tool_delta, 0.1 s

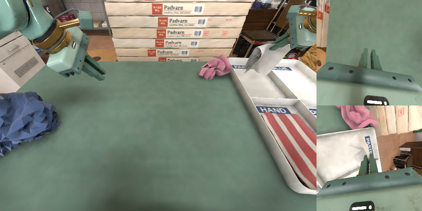R 461 223 520, -10 80 59, 5 -59 81, 4. L -175 225 331, 34 88 32, 0 34 -94, 10. Base. Head 0 48. Camera 1209, 0 74 67, 100 0 0

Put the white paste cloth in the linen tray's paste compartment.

R497511525497500500501 L500500500 B500500500 E500500
